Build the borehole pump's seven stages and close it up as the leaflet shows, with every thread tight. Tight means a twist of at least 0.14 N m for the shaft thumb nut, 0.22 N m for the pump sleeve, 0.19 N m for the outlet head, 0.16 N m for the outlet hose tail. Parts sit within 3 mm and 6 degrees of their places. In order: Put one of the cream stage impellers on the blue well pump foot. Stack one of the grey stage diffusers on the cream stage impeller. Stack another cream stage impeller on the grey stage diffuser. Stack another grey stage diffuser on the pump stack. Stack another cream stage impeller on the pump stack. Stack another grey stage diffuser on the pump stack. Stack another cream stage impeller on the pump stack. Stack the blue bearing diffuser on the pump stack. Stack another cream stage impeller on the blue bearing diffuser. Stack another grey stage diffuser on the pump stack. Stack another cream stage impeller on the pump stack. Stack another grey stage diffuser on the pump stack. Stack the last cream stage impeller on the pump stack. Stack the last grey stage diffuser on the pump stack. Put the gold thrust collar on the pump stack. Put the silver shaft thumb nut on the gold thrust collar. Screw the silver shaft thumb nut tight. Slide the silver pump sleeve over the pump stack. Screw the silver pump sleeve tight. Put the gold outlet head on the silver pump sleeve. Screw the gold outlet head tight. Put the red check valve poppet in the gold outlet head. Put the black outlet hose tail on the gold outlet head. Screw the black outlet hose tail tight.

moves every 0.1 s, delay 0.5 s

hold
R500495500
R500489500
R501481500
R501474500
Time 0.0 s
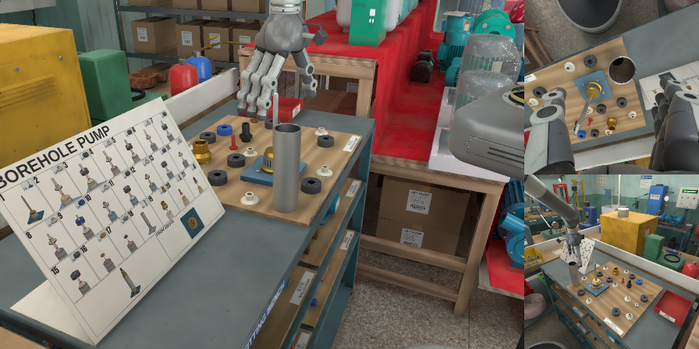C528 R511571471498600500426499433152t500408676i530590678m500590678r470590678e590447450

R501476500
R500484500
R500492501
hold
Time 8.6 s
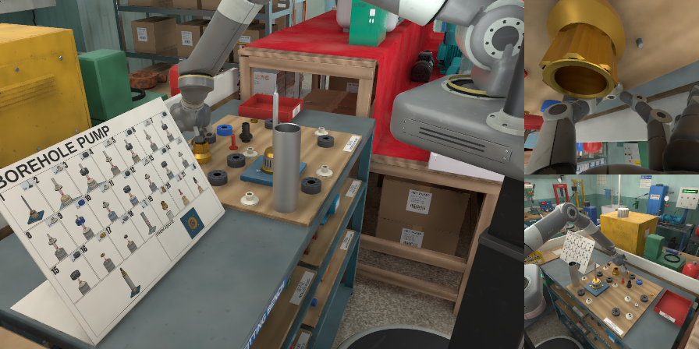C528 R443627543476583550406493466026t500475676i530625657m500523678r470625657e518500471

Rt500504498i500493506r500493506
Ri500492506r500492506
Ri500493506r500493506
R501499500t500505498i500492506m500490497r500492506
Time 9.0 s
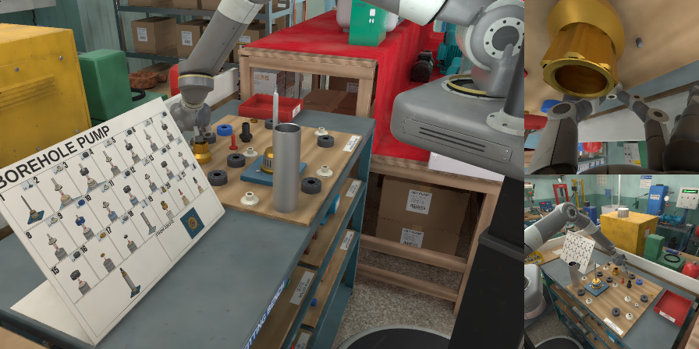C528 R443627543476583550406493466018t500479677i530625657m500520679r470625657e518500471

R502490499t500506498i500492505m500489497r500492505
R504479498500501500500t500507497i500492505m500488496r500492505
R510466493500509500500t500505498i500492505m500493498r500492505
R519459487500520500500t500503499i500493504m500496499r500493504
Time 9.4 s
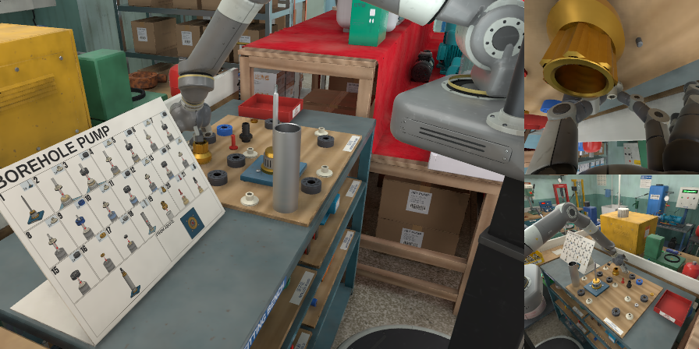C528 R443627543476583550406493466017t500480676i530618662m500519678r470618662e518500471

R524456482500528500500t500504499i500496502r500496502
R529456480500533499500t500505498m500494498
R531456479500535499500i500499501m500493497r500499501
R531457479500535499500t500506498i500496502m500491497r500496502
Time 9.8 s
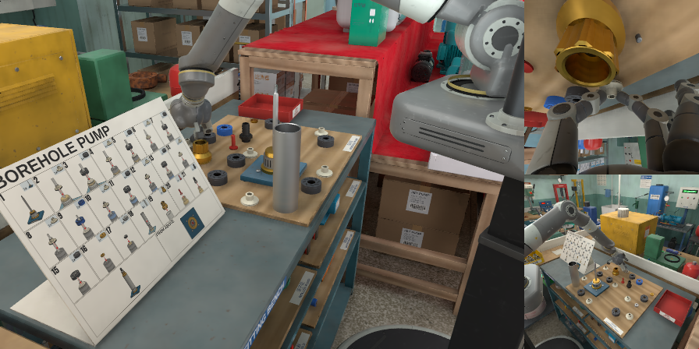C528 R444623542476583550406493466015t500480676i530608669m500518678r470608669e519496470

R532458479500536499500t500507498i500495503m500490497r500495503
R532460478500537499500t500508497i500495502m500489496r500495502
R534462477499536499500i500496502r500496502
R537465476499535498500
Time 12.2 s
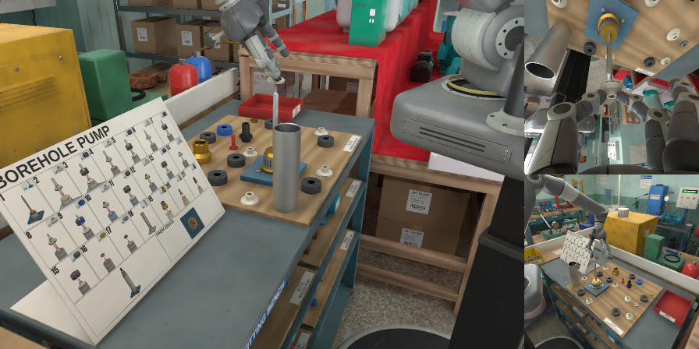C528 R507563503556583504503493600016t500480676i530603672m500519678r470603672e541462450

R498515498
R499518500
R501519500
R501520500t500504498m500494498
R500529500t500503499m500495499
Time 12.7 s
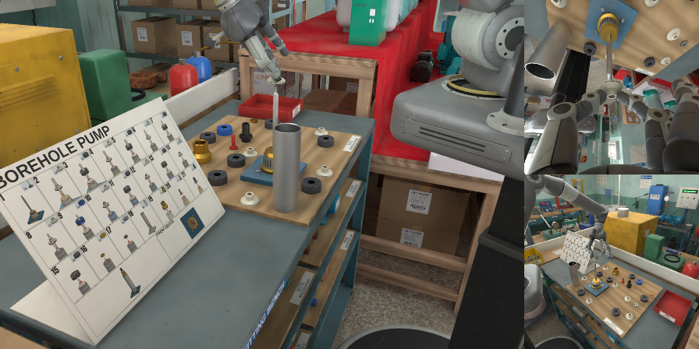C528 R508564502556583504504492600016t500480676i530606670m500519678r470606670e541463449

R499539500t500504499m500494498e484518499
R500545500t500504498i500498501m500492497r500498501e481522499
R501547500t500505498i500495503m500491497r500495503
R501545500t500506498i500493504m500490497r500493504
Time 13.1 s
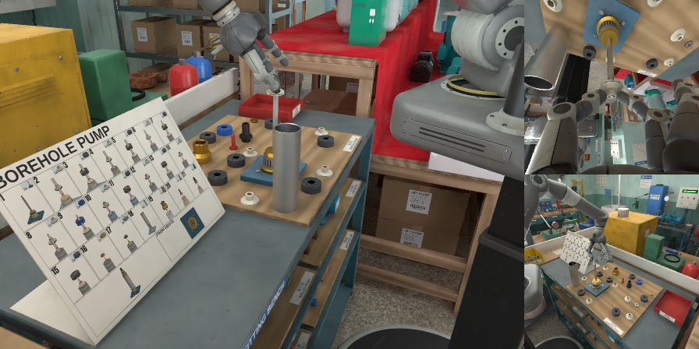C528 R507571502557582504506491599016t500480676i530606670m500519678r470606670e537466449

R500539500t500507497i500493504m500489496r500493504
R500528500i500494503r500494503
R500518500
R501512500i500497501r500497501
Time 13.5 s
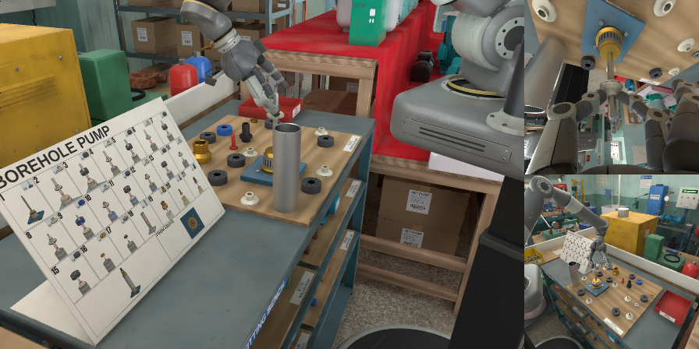C528 R507588502558581504506491599015t500480676i530606670m500518678r470606670e530474449

R500510500t500505499m500493498
R500506500t500503499i500502499m500496499r500502499
Ri500507497m500495499r500507497
Rt500504498m500494498
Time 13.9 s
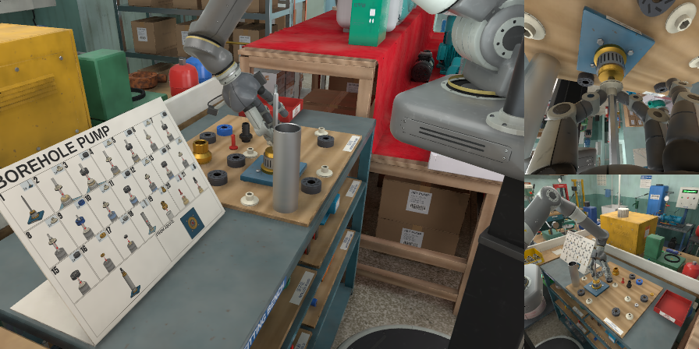C528 R507605502558581504506491599015t500480676i530598675m500518678r470598675e523484451

Rt500505498i500503499m500493498r500503499
Ri500499500m500494498r500499500
Rt500502500m500498500
Rt500499500i500499500m500501500r500499500
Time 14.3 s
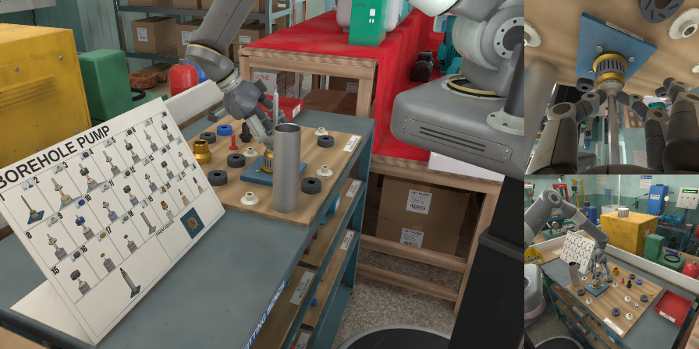C528 R507609502557582504506491599015t500480676i530595676m500518677r470595676e522486451

Rt500498500m500502500
R499502500t500496500m500504500
R492498501t500495500m500505501
R484495504500501500500i500507496m500506501r500507496
R483493516500504500500t500494500i500516491m500507501r500516491
R486493529499507500500t500496500i500518488m500504500r500518488
R498499543499511501500t500494500i500515489m500506500r500515489
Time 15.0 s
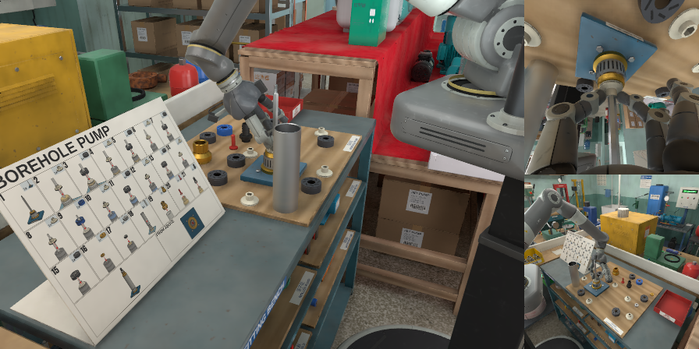C528 R507609502557582504506491599017t500478676i530600674m500519677r470600674e522486451

R510504552499515501500t500496500i500510492m500503500r500510492
R520506554499517501500t500494500m500506500
R525507552499516501500t500496500i500503497m500503500r500503497
R531508547500516501500t500494500m500506500
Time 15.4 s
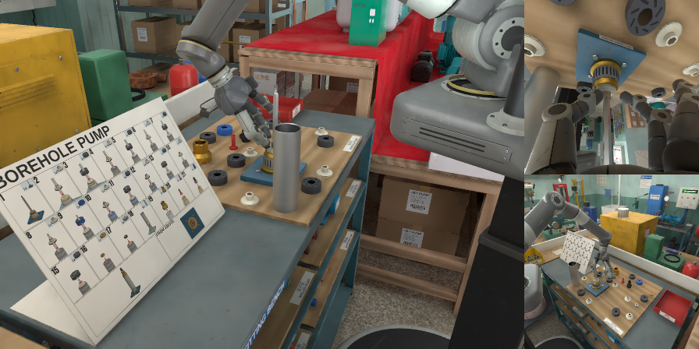C528 R501607506557582502510491599030t500472676i530611668m500526678r470611668e521489454

R538508542500516501500t500496500i500501499m500503500r500501499
R544507535500516501500t500494500i500501499m500506500r500501499
R550507528500516501500t500497500m500503500
R552508521500516501500t500495500m500506500e514498524
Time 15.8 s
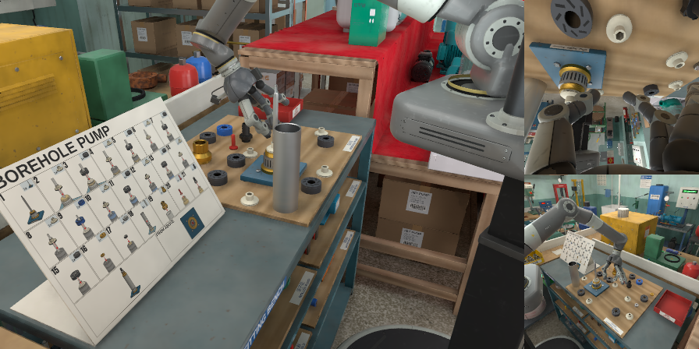C528 R506608528556582488532493594041t500467676i530623658m500531678r470623658e520496472

R552509518500515501500m500503500
R546514514500513501500t500495500m500504500
R537518511500510501500
R523517507501505500500
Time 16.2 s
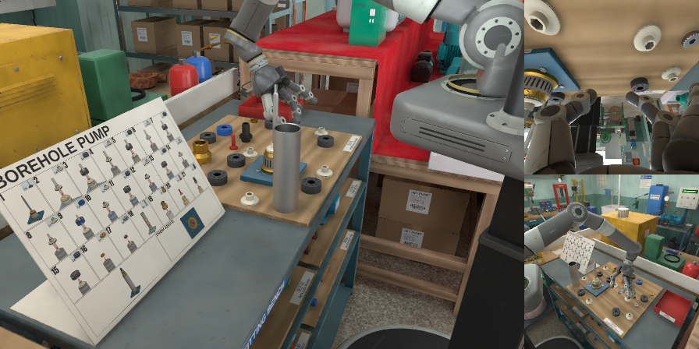C528 R524612545550582474554494584052t500461676i530624657m500537678r470624657e525499489

R509514502501502500500
R501508500
hold
R500500500
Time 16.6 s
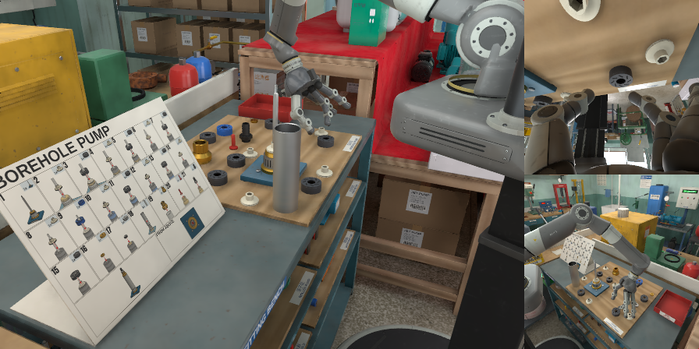C528 R545617552542583463572495570061t500457676i530624657m500541678r470624657e532499500

hold
hold
hold
R500506499
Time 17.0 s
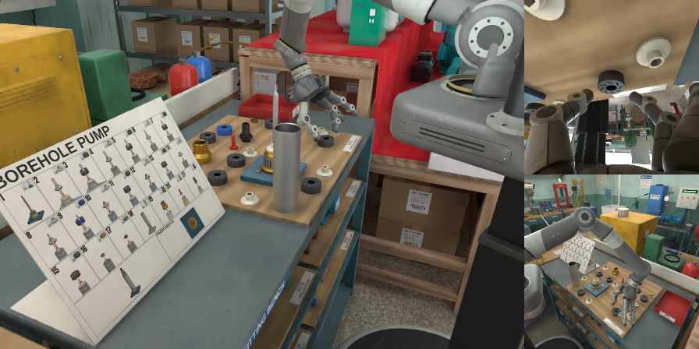C528 R549622553540583462574495567063t500456676i530624657m500542678r470624657e533503505

R500512499t500501500m500499500
R500513500m500500501
R500510500
R501505499
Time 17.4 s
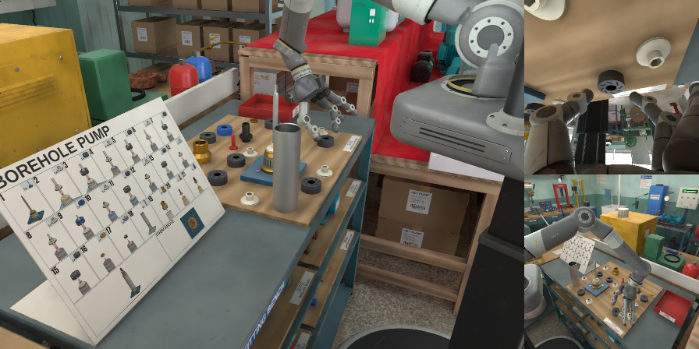C528 R549622553540583462574495567063t500456676i530624657m500542678r470624657e533503504

Rt500504500m500495499
R500500500500499500500t500505500m500494499
Rt500505500m500494500
Rt500505500m500495500
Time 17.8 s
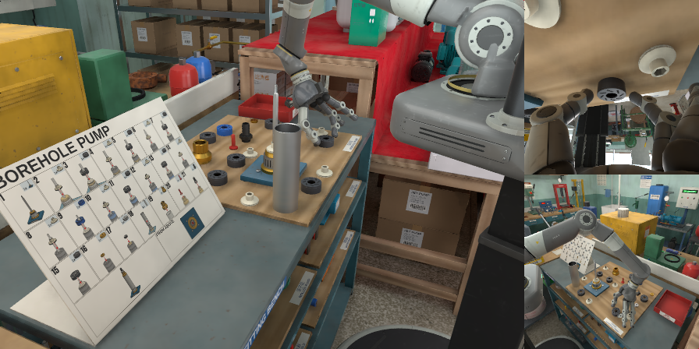C528 R549627553541583462574495567063t500456676i530624657m500542678r470624657e532505505

Rt500505500m500495500
Rt500505500m500495500
Rt500501500m500498500
Rt500504499i500498502m500492498r500499502
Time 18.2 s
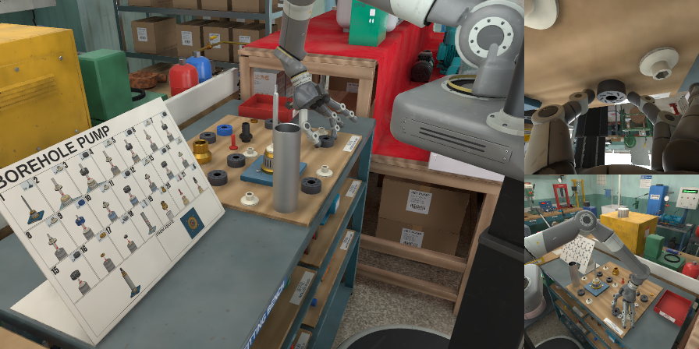C528 R549628553541583462573495568055t500459676i530624657m500537678r470624657e532506505

Rt500508498i500495504m500486496r500496504
R500498500t500510498i500492506m500485496r500493506
R499491499t500511497i500492506m500485496r500493506
R497480496i500492506r500492506
R492467490i500492505r500492506
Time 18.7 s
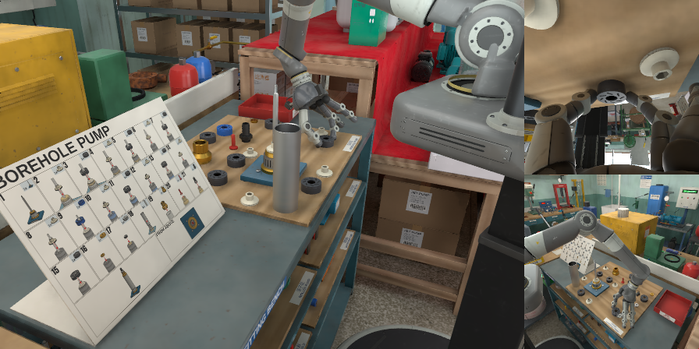C528 R549628553541583462573495568048t500463676i530624657m500534678r470624657e532506505

R487458483t500510498i500492505r500492506
R483455477i500493505r500492505
R480456474i500495504r500492505
R478458473i500494504r500493504
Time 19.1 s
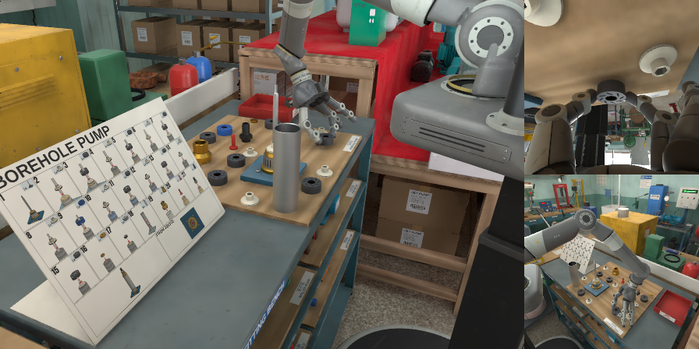C528 R549625553541583463573495568046t500464676i530616663m500533678r470618663e532505505

R477459473i500492504r500493504
R477459473i500491504
R478459473
R477460472i500495503r500497501
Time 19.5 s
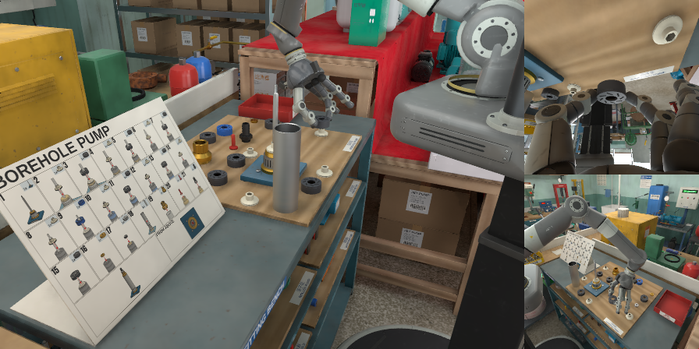C528 R543607545540584463573495568046t500464676i530607669m500533678r470607670e533491496

R475461472
R475462471r500497501
R475464470r500497501e506486478
R474468469
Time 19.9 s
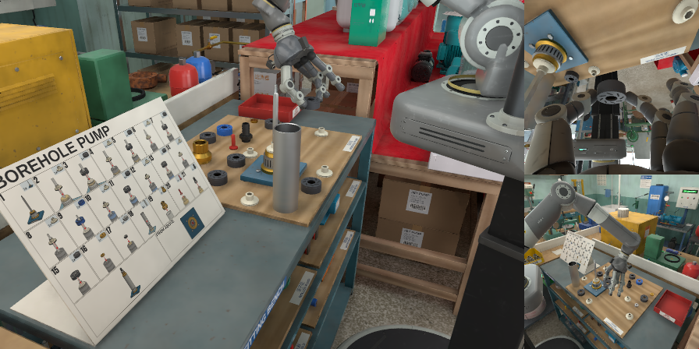C528 R533588533540584463573495568046t500464676i530598674m500533678r470600674e535478483

R473473468
R475484470
R478495474
R485504482
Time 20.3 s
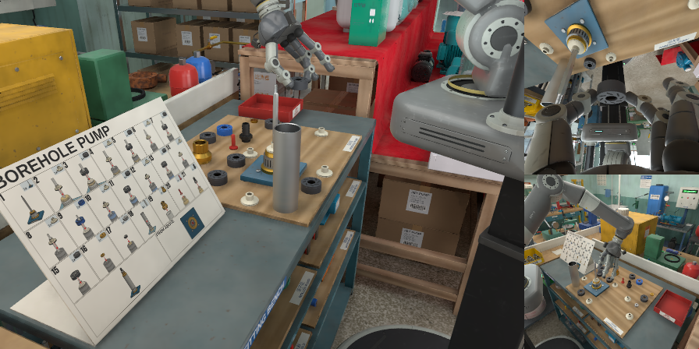C528 R522571520540584463573495568046t500464676i530594676m500533678r470597675e539468472

R493508491
R498506497
hold
hold
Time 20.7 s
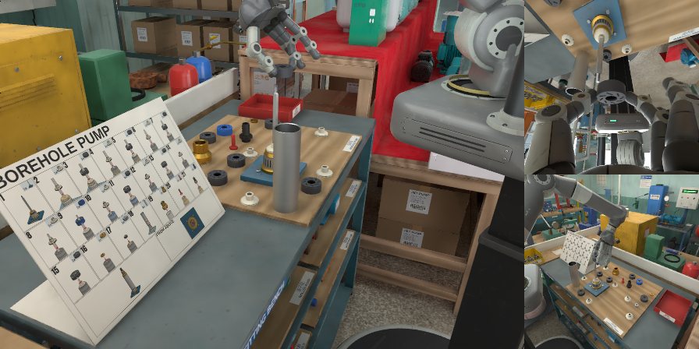C528 R511561507541584463573494568046t500464676i530594677m500533678r470595676e541464464

hold
hold
hold
hold
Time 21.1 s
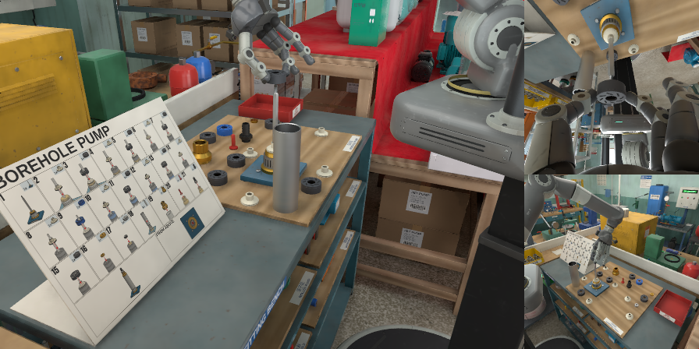C528 R508564503541583463573495568046t500464676i530594677m500533678r470595676e539465462

hold
R501505500
R502512500500500501500
R501525500
R501537501
R500543501
R500546500
R501547499
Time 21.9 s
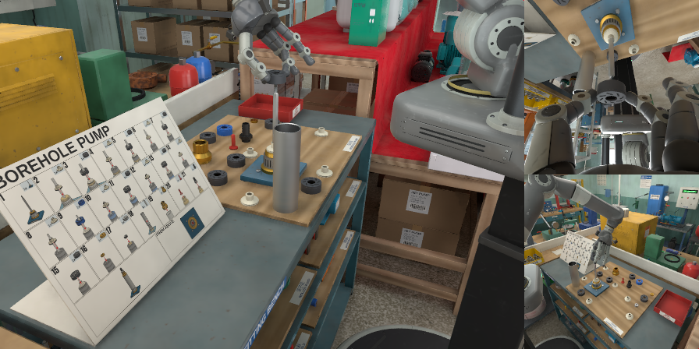C528 R508565503541583462573495568046t500464676i530594677m500533678r470595676e539465462

R501546500
R500541500
R500535500e486521501
R500526500
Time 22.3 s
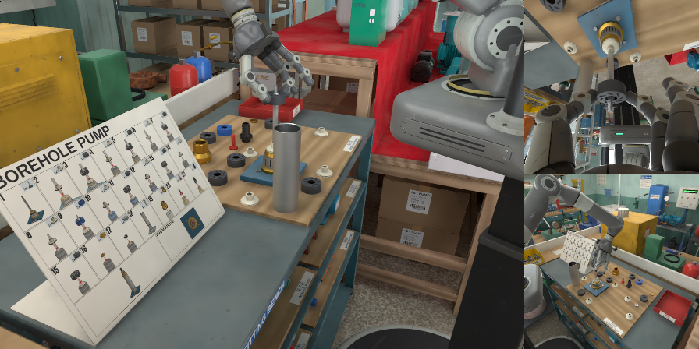C528 R508580503541583462573495568046t500464676i530594677m500533678r470595676e534472463

R500517500
R500511500
R501508500
hold
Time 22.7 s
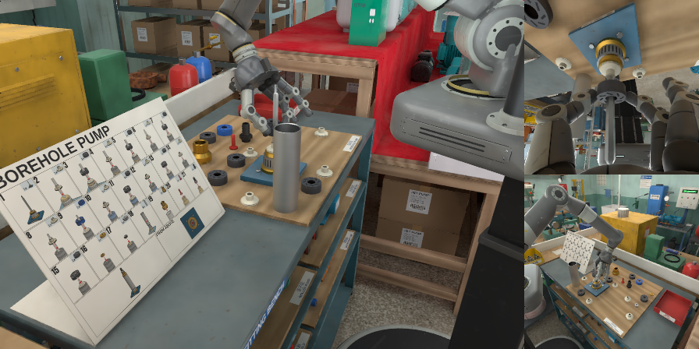C528 R508600503541583462573495568046t500464676i530594677m500533678r470595676e526482466

R500501500
hold
hold
Rt500505499m500492499
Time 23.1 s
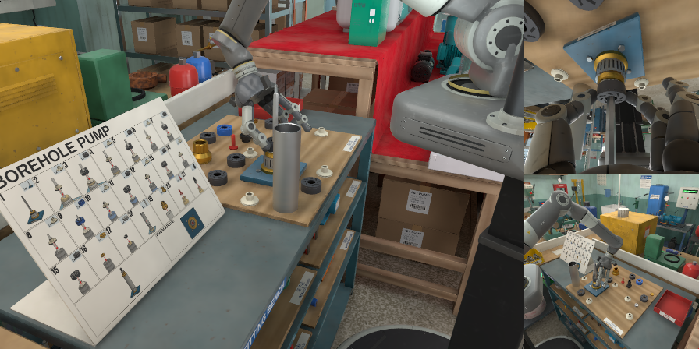C528 R508609503541583462573495568046t500464676i530594677m500533678r470595676e523488466

Rt500499500m500499500
Rt500498500m500501500
R499501501t500497500m500502500
R494496507t500497500m500503500
R491490516t500499500m500500499
R496483528t500497500i500510495m500504500r500510495
R505477537t500501500i500531480m500499500r500530481
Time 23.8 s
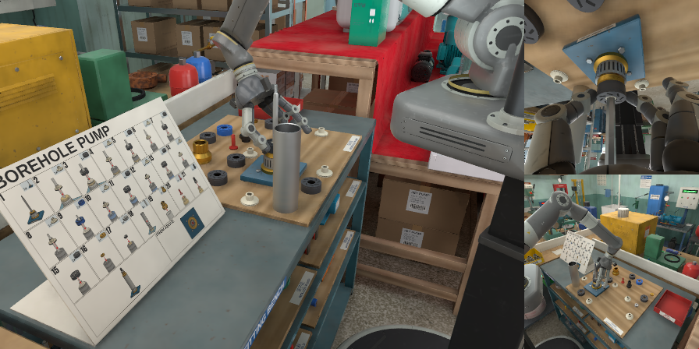C528 R508610503540584462573495568048t500463676i530594677m500534678r470595676e522488466

R520475537500500499500i500521487m500500501r500522487
R533479531t500504500i500518487m500496500r500517487
R539489516t500505500m500496500
R541499500t500502500i500504496m500496499r500504497
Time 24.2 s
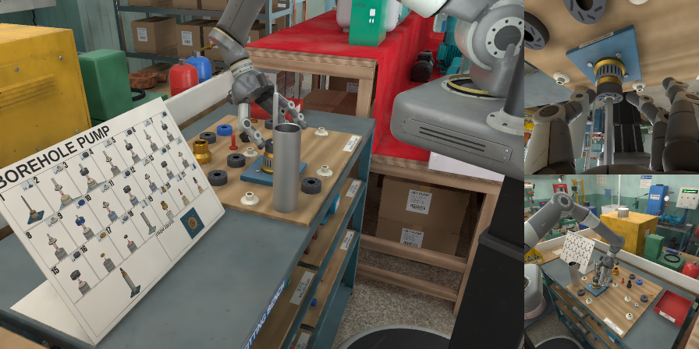C528 R506607508540584463573495568052t500461676i530594676m500536678r470595676e522489469

R538512482501500499500t500505499i500498501m500491498r500497502
R534522470t500505500i500501499m500496500r500501499
R529529468501500499500m500497501
R525533473t500504500m500498501e492507487
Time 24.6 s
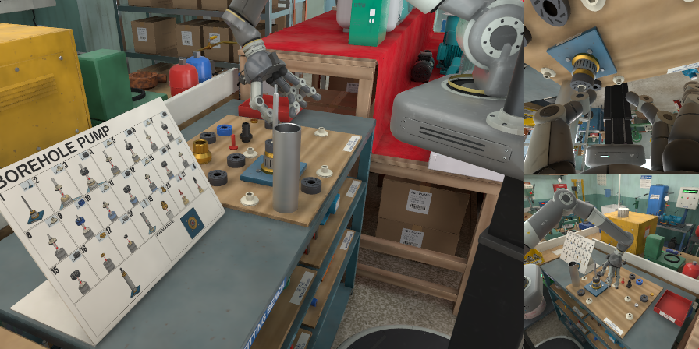C528 R516597522541583463573495568050t500462676i530622659m500535678r470621660e527485477

R520534479t500501500m500499500
R515533484t500504500i500502498m500494499r500498502
R510525490t500502500i500503497m500499500r500501500
R507515495t500502499i500502498m500496499r500499501
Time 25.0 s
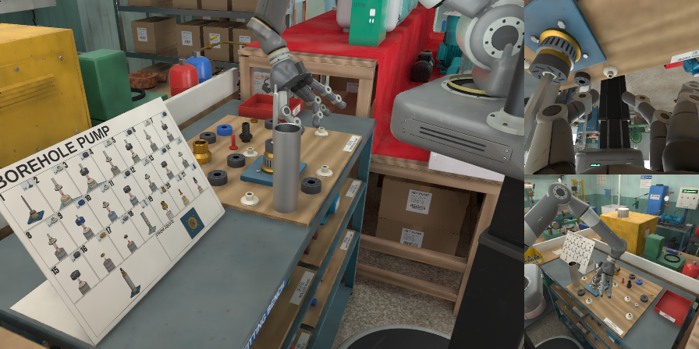C528 R532604513541583463573494568038t500467675i530620662m500528677r470623658e530479473

R504507498t500500501i500505496m500502501r500501499
Rt500500501
Ri500503497r500503497
Rm500501500
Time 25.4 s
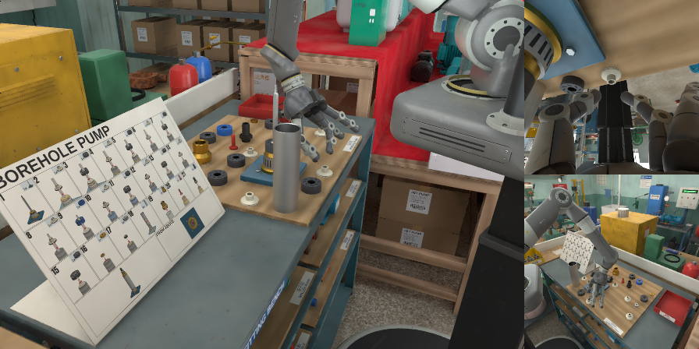C528 R540617505542583463573493568034t500469675i530622660m500526678r470624657e526484470

hold
hold
R500506501
R500513501
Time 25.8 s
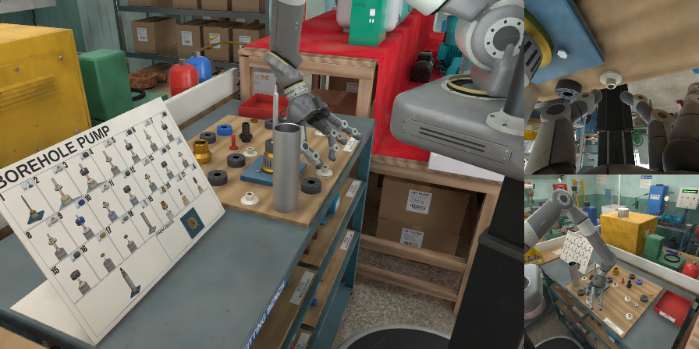C528 R542622504541583463573493568032t500471676i530625657m500526678r470622659e525486471

R499513500
R499510500
R500505500
hold
Rr500504496
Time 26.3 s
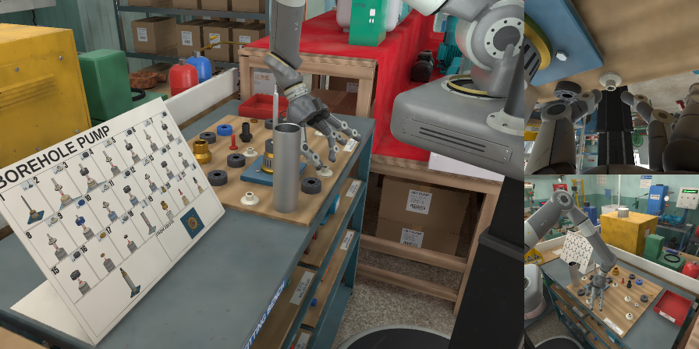C528 R542624504541583463573493568032t500471676i530625657m500526678r470622659e524487471

hold
hold
Rt500506500m500495500r500502498
hold
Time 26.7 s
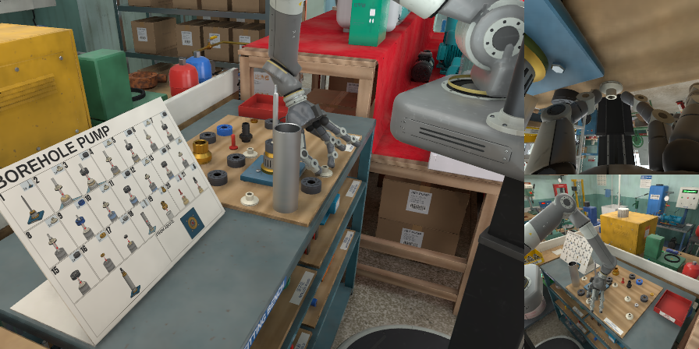C528 R541627504541583463573493568032t500471676i530625657m500527678r470622659e523491472

Rt500506500m500495500
Rt500506500m500495500r500503497
Rt500506500m500495500
Rt500506500m500495500
Rt500502499m500497499
Rt500504498i500496503m500493497r500502498
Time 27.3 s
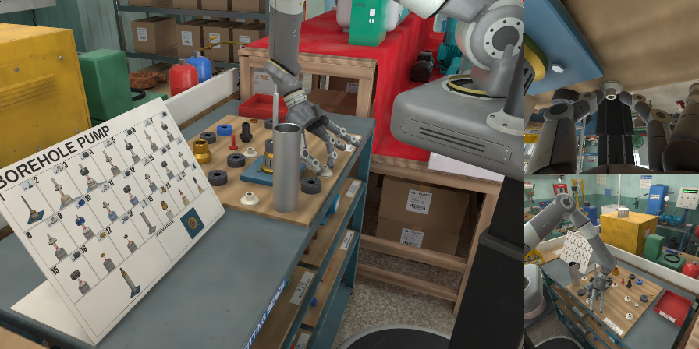C528 R541627504541583463573493568024t500475676i530625657m500523678r470621660e523490472

Rt500505497i500493506m500491496r500498501
Ri500492506m500491496r500496503
R500499500t500506497i500492506m500490496r500496503
R500491499t500507497i500492506m500489496r500497502
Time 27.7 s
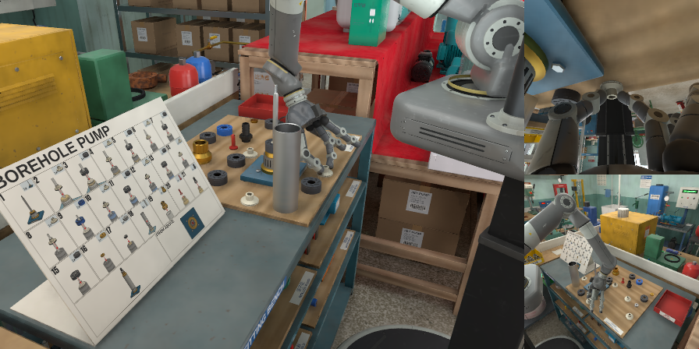C528 R541627504541583463573493568017t500480677i530625657m500520679r470620661e523490472

R500479499t500506498i500492505m500492498r500498501
R500463500t500503499i500492505m500496499
R499451500i500492505r500504497
R499446500t500502500m500499500
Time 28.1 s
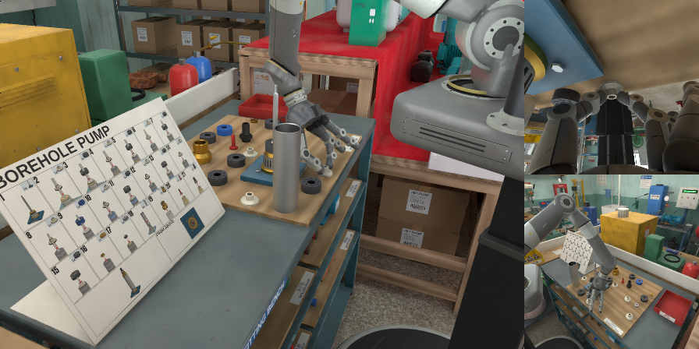C528 R542627504542583463573493568016t500480676i530617663m500519677r470613666e523490472

R498445500t500499502i500518487m500502503r500519485
R493446500t500501502m500500503
R486447499499499499500t500502501m500498501
R478450499499498498500t500504500m500495500
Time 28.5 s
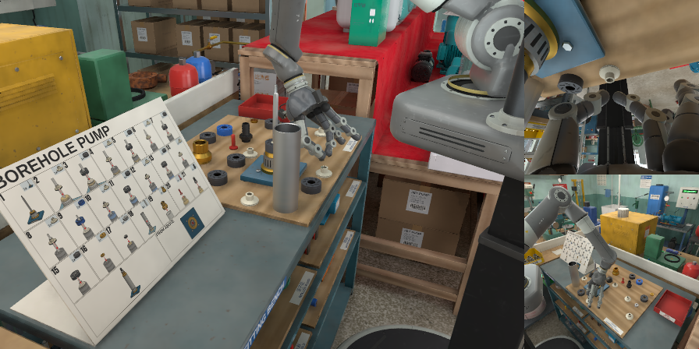C528 R541615504541584464573493568005t500484674i530608669m500512676r470605672e526483469

R471453499499496498500t500505500m500494500
R464458499499496499500t500505500m500495500e504495493
R460462498499496499500t500501500m500499499e498501495
R460466498499496499500t500504498i500499501m500493497r500504497
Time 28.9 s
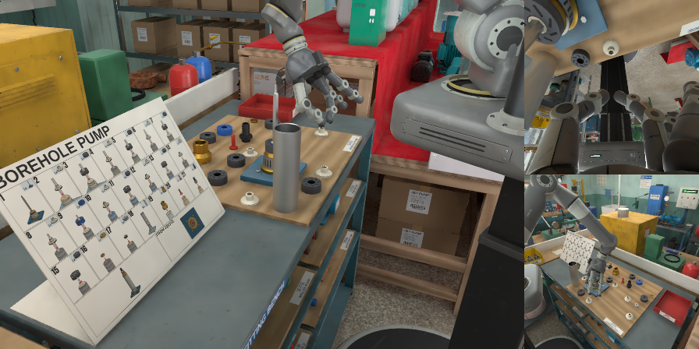C528 R539591504541584464573494568006t500484676i530621660m500514678r470618663e538467463

R461471497499496500500t500507497i500494505m500489495r500500499
R467482498499497500500t500508497i500493506m500486495r500495504
R475495499i500492506m500487495r500492506
R486506500499499500500i500492506r500492506
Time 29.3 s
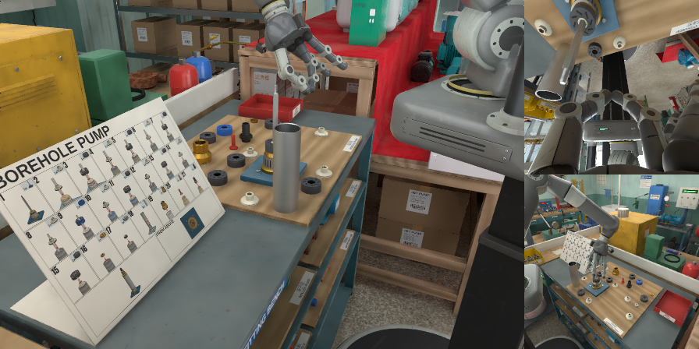C528 R526570504543584466570493571000t500488676i530624657m500509679r470620661e544460459

R495511500i500492506r500492506
R499508500i500492505r500492505
Ri500492505r500492505
Ri500492505r500493504
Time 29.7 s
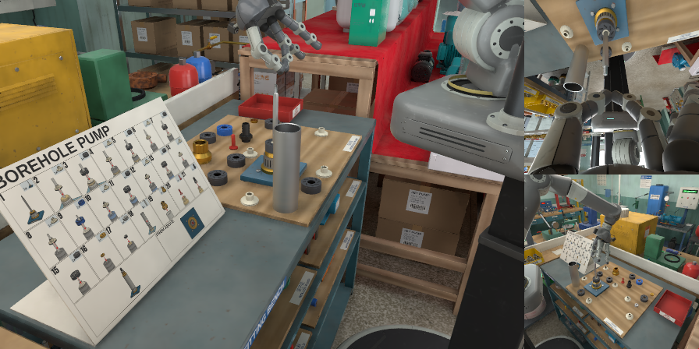C528 R510560503545584469566493575000t500489676i530619662m500507678r470618662e542462459

Ri500492505r500493504
R502500500t500505498i500492504m500491496r500493503
R509501500t500507497i500494503m500489495
R520503500500501500500
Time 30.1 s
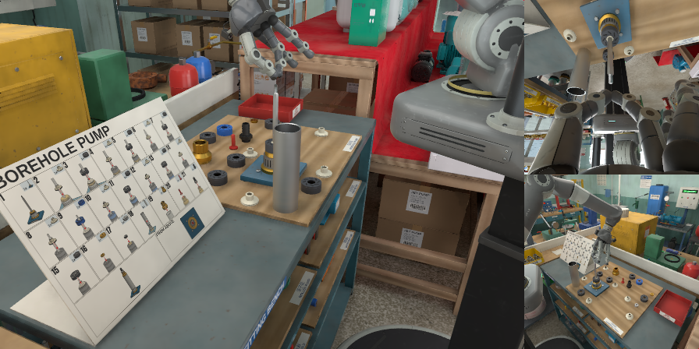C528 R508563503545583468565493575000t500489676i530608669m500507678r470608670e539465460

R535505501500503500500t500504498i500506497m500493496r500507497
R547508502500504500500t500500499i500517490m500499498r500519489
R549515502500504500500t500489500i500520488m500512500r500516490
R545524501500504500500t500496500i500517488m500505500r500515489
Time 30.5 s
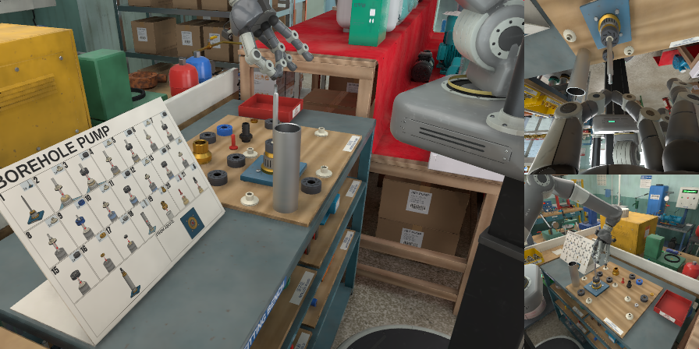C528 R508563503545583468565493575000t500489676i530599675m500507678r470599675e539465460

R535535501500504499500t500490501i500512490m500511501r500512490
R525544501500504499500t500496500m500504500e483514505
R515546501t500489500m500511500
R508543501501501500500
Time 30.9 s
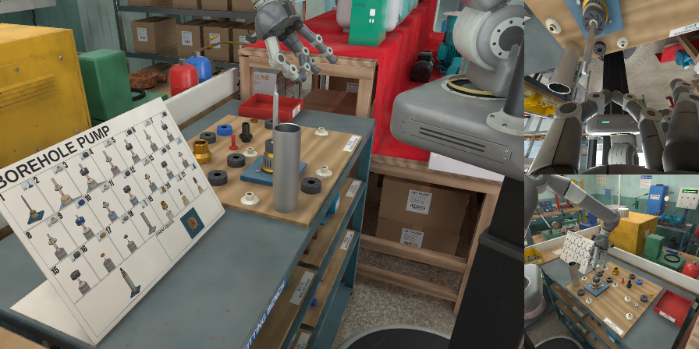C528 R525567503543583466569494572000t500488675i530609669m500509678r470610668e545460459

R505541501
R503541501
R501541500
R499540500
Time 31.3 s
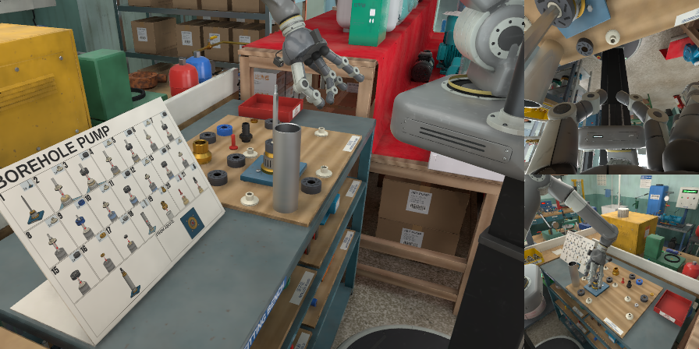C528 R539584503542583463573494568016t500479676i530623658m500519678r470624658e543461461

R499538500
R500535500
R501526500
R501516501
